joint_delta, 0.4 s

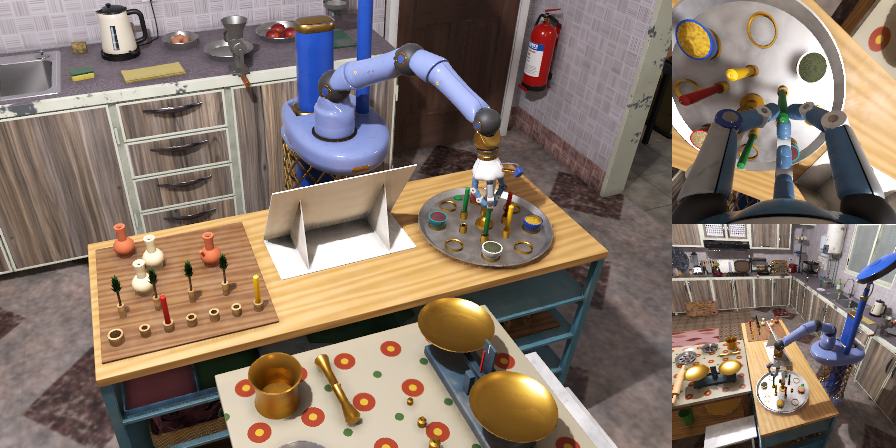R joints -34 54 -21 57 22 61 99, 655 271 141, 16 10 -98, 9 -99 -8, 9, tips 0 -14 145, 10 6 145, -10 6 145. Torso joints 592. Base. Camera 1942 -641 1176, -76 26 -59, 32 95 0

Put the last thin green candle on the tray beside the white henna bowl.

R500505502505502489498491t500507497i493494496m507497496 B500500500
